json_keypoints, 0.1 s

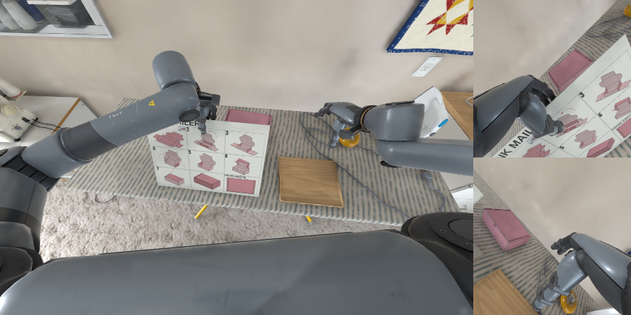R 471 -332 1147, 15 0 -99, 99 9 15, 96, tips 17 -13 122, 29 106 123, 6 107 125, -18 107 121. L 509 62 1159, -20 7 -98, -93 31 21, 44, tips 16 -17 124, 26 -77 125, 6 -77 125, -15 -77 121. Base. Head -5 59. Camera 118 -5 1591, 51 -4 -86, -8 -100 0
{"right": {"points": [453.0, -331.3, 1265.8, 413.6, -336.6, 1138.6, 527.9, -326.7, 1155.7], "thumb": [16.9, -12.9, 121.9], "index": [29.1, 106.2, 123.4], "middle": [5.6, 106.9, 124.9], "ring": [-18.0, 106.7, 121.3]}, "left": {"points": [533.1, 54.2, 1276.4, 479.6, 72.0, 1165.8, 538.7, 52.3, 1152.4], "thumb": [16.4, -16.7, 123.7], "index": [26.3, -77.0, 124.7], "middle": [5.6, -76.9, 124.7], "ring": [-15.3, -76.9, 120.6]}, "base": [0.0, 0.0, 0.000], "head": [-0.079, 1.032]}

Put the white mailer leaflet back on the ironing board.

{"right": {"points": [453.2, -331.4, 1265.6, 413.8, -336.7, 1138.4, 528.1, -326.8, 1155.5], "thumb": [17.0, -13.2, 121.6], "index": [29.2, 105.8, 123.6], "middle": [5.6, 106.4, 124.8], "ring": [-17.9, 106.4, 121.3]}, "left": {"points": [544.0, 52.6, 1300.3, 490.2, 70.0, 1189.6, 549.9, 50.7, 1176.2], "thumb": [16.5, -17.0, 123.6], "index": [26.3, -77.7, 124.7], "middle": [5.6, -77.2, 124.7], "ring": [-15.7, -76.9, 120.5]}, "base": [-0.1, 0.0, 0.000], "head": [-0.077, 1.031]}
